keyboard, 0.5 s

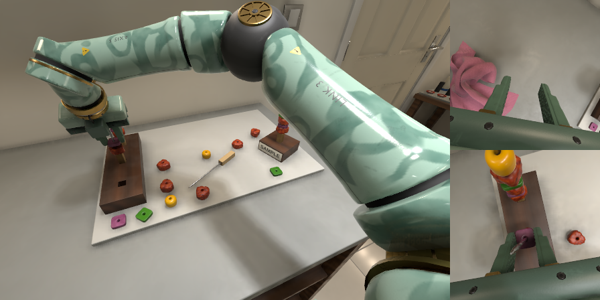R -279 278 393, -16 90 39, 93 1 36, 27. L -548 151 96, -28 90 32, 74 -1 67, 44. Base. Head -37 39. Camera 401, 0 62 78, 100 0 0

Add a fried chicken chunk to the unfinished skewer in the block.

R> f5 z17
